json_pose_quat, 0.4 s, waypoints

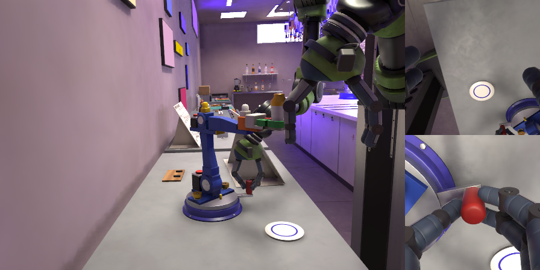R 439 -6 74, 0 0 -100, -97 25 0, 11, tips 0 -16 145, 12 14 146, -12 11 146. L 488 461 320, 0 0 -100, 88 -47 0, 99, tips 0 59 145, 12 -57 147, -12 -57 147. Base. Camera 791 873 415, -22 -96 -18, -97 23 -4
{"right": {"position": [0.439, -0.006, 0.074], "rotation": [0.001, 0.611, -0.792, -0.001], "gripper": 0.011, "thumb": [0.000, -0.016, 0.145], "index": [0.012, 0.014, 0.146], "middle": [-0.012, 0.011, 0.146]}, "left": {"position": [0.488, 0.461, 0.320], "rotation": [0.002, 0.858, 0.514, -0.001], "gripper": 0.099, "thumb": [0.000, 0.059, 0.145], "index": [0.012, -0.057, 0.147], "middle": [-0.012, -0.057, 0.147]}, "base": [0.000, 0.000, 0.000]}

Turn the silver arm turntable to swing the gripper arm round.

{"right": {"position": [0.437, -0.017, 0.074], "rotation": [-0.002, 0.650, -0.760, -0.001], "gripper": 0.000, "thumb": [0.000, 0.001, 0.136], "index": [0.012, -0.001, 0.140], "middle": [-0.012, 0.000, 0.141]}, "left": {"position": [0.487, 0.461, 0.320], "thumb": [0.000, 0.059, 0.146], "index": [0.012, -0.058, 0.147], "middle": [-0.012, -0.058, 0.147]}}
